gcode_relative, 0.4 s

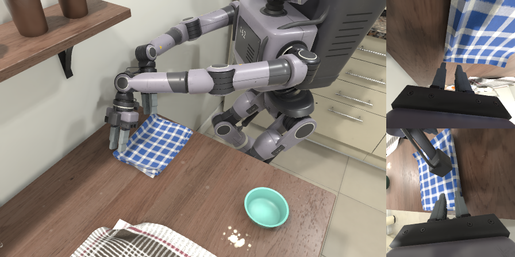R 558 154 818, 7 61 -79, 71 -59 -39, 22. L 682 304 814, 29 49 -82, -77 63 10, 24. Camera 588 935 1486, -17 -69 -70, -97 22 2

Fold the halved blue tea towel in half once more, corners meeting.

T1 G91 G1 X-30.7 Y-1.5 Z40.0 A-13.0 B-3.6 C6.6 S22.3
T2 G91 G1 X-51.2 Y32.4 Z33.6 A-8.6 B-0.9 C9.8 S24.1
